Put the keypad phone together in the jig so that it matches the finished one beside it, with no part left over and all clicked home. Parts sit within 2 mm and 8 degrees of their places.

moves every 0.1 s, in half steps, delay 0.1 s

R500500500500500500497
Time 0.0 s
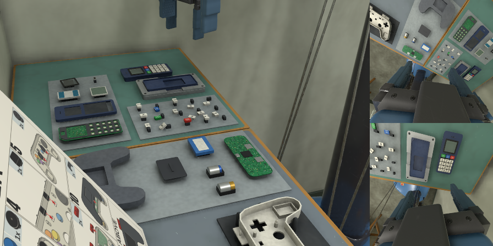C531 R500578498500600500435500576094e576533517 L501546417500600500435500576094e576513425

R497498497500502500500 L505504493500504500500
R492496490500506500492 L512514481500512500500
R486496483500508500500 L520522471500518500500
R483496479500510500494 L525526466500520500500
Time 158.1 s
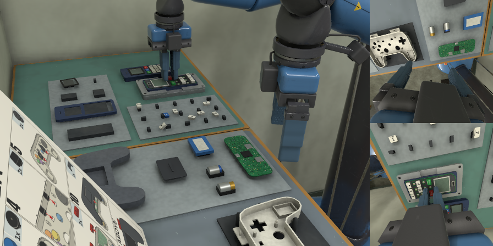C531 R491600483499600500405500468014e564551514 L539582384500600500508500600094e607546418

R501494475500472498506
R500498473500470498500
R498500474500468500508
R500500473500468500500
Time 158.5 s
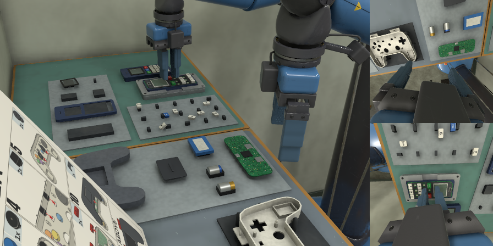C531 R491599477500600501414500449022e562551513 L539582384500600500508500600094e608546418

R500498473498468500500
R500500473498468500500
R500500473500468500500
R500498473500470500500
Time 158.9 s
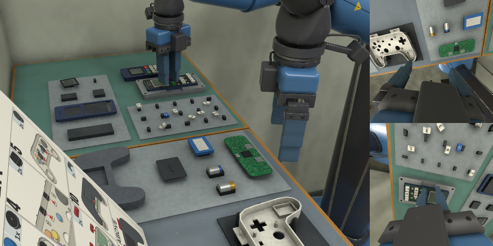C531 R491599471500600500429500429022e559551511 L539582384500600500508500600094e607546419

R500498473500470500500
R500500473500468500500
R500500473500468500500
R500498473498468500500
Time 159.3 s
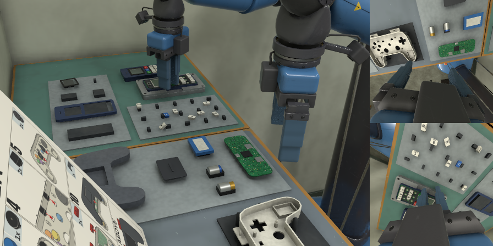C531 R491599465500600501448500414022e557551509 L539582384500600500508500600094e607546419

R498500474498468500500
R498500474500468500500
R500500473500470500500
R502500473500470500500
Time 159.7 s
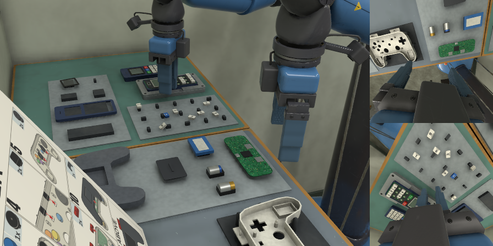C531 R491599459500600500471500404022e554550507 L539582384500600500508500600094e607546419

R500500473500468500500
R498498474500468500500
R500498473500468500500
R500500473500468500500
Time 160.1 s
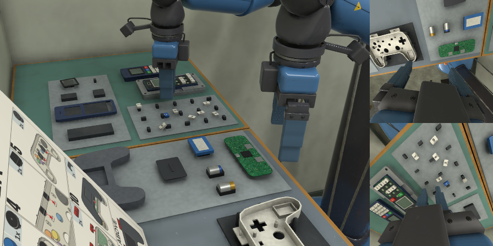C531 R491599453500600500496500400022e552550504 L539582384500600500508500600094e607546419

R498500474500470500500
R500500473500470500500
R500500473498468500500
R499506476498468500500
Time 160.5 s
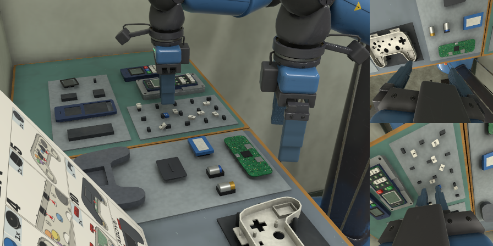C531 R491599447500600500520501402022e550549500 L539582384500600500508500600094e607546419

R500514482500472500500
R502522491500482500500
R502524498
R500516500
